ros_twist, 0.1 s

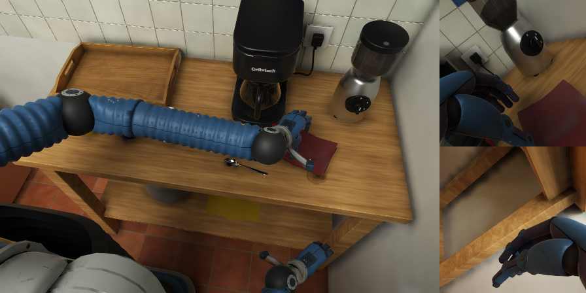R 320 -635 615, 21 -37 -91, 70 -59 40, 15, tips 15 27 144, 23 56 142, 6 56 142, -11 57 138. L 567 -516 909, 26 -26 -93, -90 28 -33, 80, tips 15 6 142, 23 -89 142, 6 -89 142, -11 -89 138. Camera 29 -385 1667, 53 11 -84, 17 -99 -2

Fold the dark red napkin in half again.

right_twist: {linear: {x: 0.000, y: 0.000, z: 0.000}, angular: {x: 0.00, y: 0.00, z: 0.00}}
right_gripper: {position: 0.015}
right_thumb: {thumb_x: 0.000, thumb_y: 0.000, thumb_z: 0.000}
right_index: {index_x: 0.000, index_y: 0.000, index_z: 0.000}
right_middle: {middle_x: 0.000, middle_y: 0.000, middle_z: 0.000}
right_ring: {ring_x: 0.000, ring_y: 0.000, ring_z: 0.000}
left_twist: {linear: {x: 0.057, y: -0.135, z: -0.016}, angular: {x: -0.19, y: 0.16, z: -0.34}}
left_gripper: {position: 0.071}
left_thumb: {thumb_x: 0.000, thumb_y: 0.027, thumb_z: -0.007}
left_index: {index_x: 0.000, index_y: 0.027, index_z: 0.000}
left_middle: {middle_x: 0.000, middle_y: -0.014, middle_z: 0.000}
left_ring: {ring_x: 0.000, ring_y: 0.021, ring_z: 0.000}
